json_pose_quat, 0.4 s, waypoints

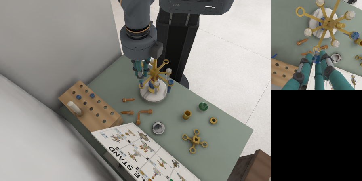R 466 -116 238, 0 0 -100, -58 81 0, 21. Base. Camera 792 -32 706, -48 -17 -86, -21 97 -7
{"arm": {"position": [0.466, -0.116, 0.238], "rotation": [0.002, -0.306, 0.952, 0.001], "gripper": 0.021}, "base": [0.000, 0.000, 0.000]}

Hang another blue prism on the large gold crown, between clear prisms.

{"arm": {"position": [0.467, -0.116, 0.218], "gripper": 0.016}}
